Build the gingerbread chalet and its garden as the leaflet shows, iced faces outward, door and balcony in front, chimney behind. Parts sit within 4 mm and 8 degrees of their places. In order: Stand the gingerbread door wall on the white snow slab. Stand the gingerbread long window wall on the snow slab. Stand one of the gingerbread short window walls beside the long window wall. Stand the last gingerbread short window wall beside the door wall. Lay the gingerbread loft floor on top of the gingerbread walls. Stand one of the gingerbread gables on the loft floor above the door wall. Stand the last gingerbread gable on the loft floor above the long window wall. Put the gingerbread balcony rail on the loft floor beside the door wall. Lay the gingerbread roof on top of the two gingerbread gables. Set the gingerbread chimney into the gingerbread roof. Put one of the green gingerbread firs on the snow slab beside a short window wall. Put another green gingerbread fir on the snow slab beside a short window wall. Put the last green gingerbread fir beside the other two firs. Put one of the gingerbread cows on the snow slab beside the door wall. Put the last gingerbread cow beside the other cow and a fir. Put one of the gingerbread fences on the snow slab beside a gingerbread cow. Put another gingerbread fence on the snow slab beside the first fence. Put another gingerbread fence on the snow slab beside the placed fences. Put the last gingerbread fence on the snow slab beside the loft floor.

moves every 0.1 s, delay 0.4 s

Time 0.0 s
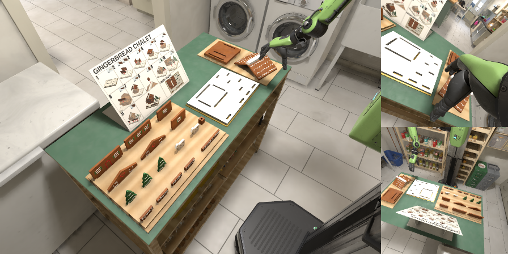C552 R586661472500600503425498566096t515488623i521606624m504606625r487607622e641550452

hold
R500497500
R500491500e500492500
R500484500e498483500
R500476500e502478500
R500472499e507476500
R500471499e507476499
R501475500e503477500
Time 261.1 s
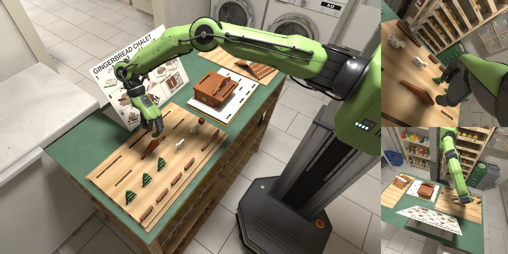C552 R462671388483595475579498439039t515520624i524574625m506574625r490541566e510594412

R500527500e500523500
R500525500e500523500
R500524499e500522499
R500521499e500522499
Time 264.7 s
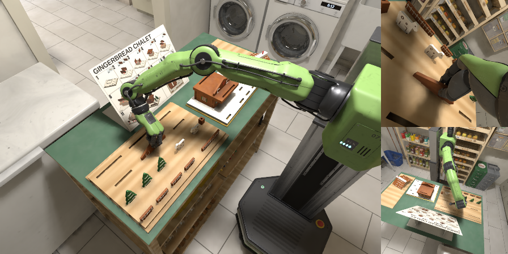C552 R462692388483595475579498439003t515535624i524553626m506554625r490541563e510615412

R501473500e500477499
R501472499e500477499
R501474499r500501498e500477499
R501476500e500478499
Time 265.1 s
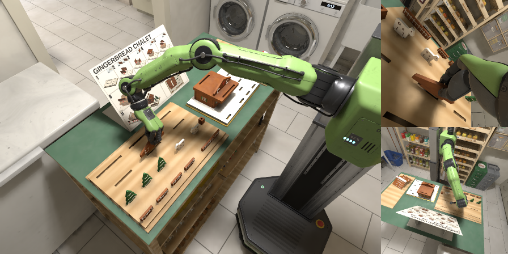C552 R462686388483595475579498439003t515535625i524553626m506554625r490541559e510608411

R501477500e500478499
R501478500e500478499
R501476500e500478499
R501475500e500477499
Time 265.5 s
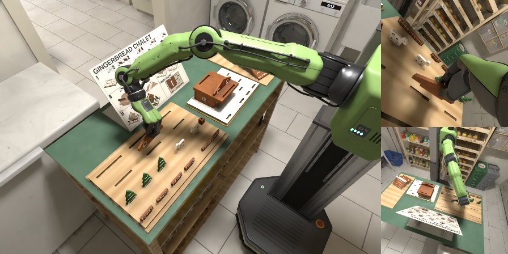C552 R461674388484595474579497439003t515535625i524553626m506554625r490542557e510598411

R501476500e500477499
R501477500e500478499
R501477500e500478499
R501477500e500478499
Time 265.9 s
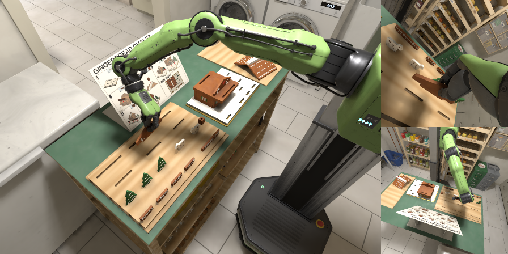C552 R461665388484595474579497439003t515535625i524553626m506554625r490542556e510588411

R501477500e500478499
R501477500e500478500
R501476500e500478499
R501476500e500477499
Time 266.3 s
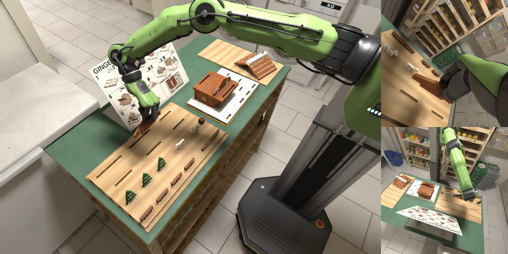C552 R461654388483595474579497439003t515535625i524553626m506554625r490542556e510578411

R501476499e500477499
R501476499e500477499
R501477500e500478499
R501477500t503511497i498492497m499497499r500501500e500478499
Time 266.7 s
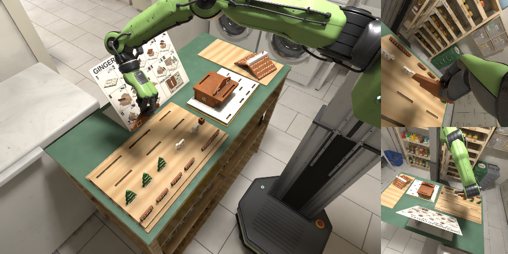C552 R461645388483595474579497439003t515535625i524553626m506554625r490542556e510568411

R501478500e500478500
R501480500e500478500
R501485500e500481500
R501490500e500488500
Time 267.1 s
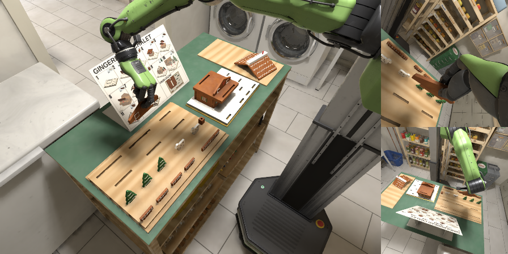C552 R461635388483595474579497439003t515535625i524553626m506554625r490542556e510558411

R500494500e500494499
hold
hold
hold
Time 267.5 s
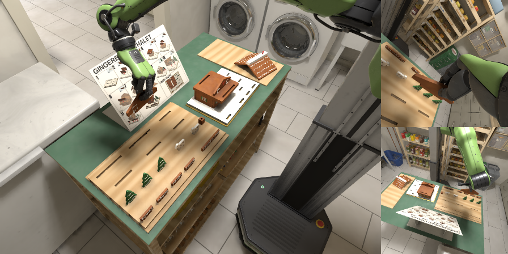C552 R462626388483595475579498439004t515535625i524553626m506555625r490543556e510549411

R499507499500507500500
R498515499500515501500
R497519500499518501500
R497519500498518501500
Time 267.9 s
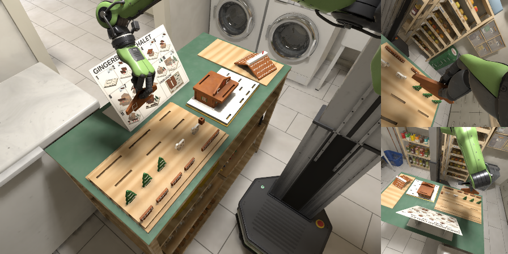C552 R462625388483595475579498439004t515535625i524553626m506555625r490543556e510547412

R497518500498518501500
R497517499498518500500
R497517499499518500500
R496516499498518501500
